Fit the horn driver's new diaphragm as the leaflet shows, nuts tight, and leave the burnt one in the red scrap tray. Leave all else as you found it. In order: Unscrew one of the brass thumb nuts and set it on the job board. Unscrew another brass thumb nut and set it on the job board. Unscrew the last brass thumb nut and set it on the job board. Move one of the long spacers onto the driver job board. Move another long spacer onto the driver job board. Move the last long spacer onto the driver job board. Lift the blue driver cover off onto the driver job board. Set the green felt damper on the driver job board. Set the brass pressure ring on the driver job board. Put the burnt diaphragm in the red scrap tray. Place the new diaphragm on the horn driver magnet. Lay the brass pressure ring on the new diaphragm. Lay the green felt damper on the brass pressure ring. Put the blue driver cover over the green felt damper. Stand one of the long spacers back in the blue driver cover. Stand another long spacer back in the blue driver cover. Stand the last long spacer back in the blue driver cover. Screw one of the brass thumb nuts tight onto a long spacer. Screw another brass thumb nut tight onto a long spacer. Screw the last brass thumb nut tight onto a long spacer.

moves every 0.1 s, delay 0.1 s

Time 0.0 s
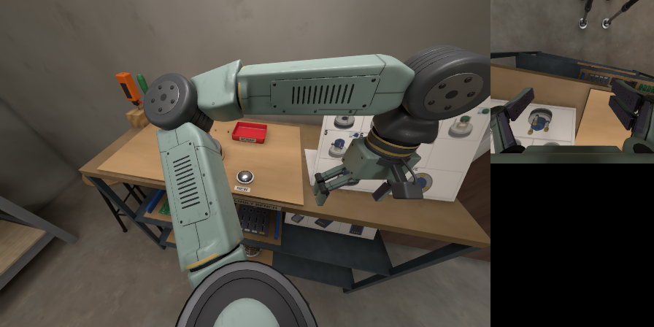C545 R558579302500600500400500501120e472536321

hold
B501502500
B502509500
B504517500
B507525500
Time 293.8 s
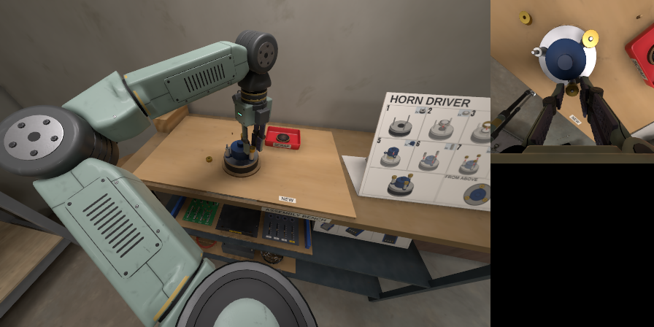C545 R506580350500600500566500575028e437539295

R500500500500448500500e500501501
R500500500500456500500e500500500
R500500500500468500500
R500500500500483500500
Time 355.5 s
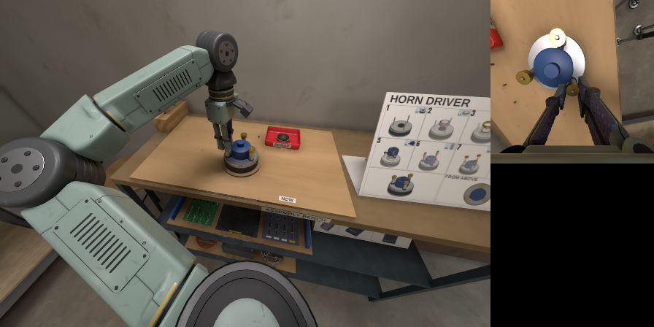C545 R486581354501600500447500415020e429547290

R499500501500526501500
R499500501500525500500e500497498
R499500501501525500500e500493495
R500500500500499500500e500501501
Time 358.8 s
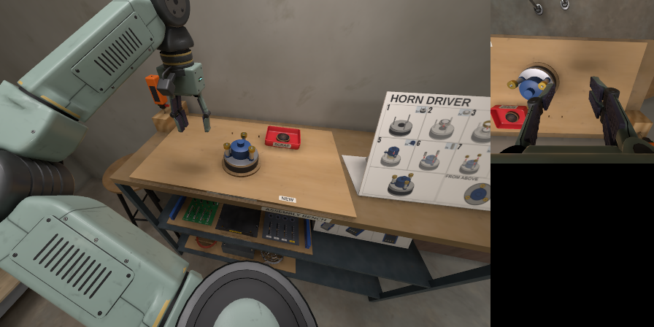C545 R464561350500600501402500520061e426542279

R498500500e500499499
R500500500500500500500
hold
R500500500
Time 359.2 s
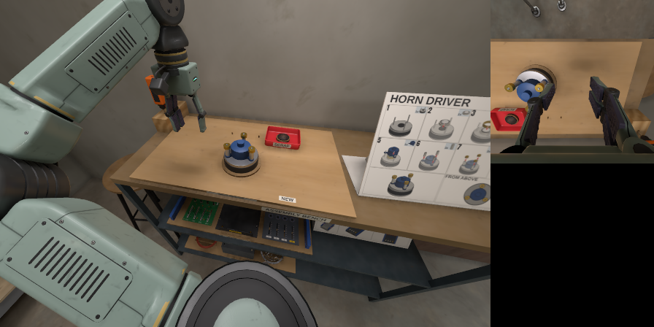C545 R463561350500600501402500520061e426542278

hold
hold
hold
hold
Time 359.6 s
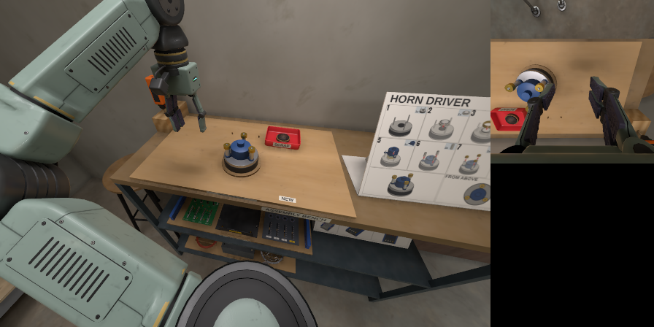C545 R463561350500600501402500520061e426542278

hold
hold
hold
hold
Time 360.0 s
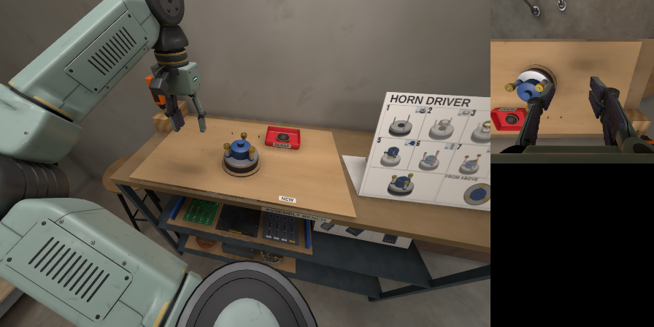C545 R463561350500600501402500520061e426542278

done
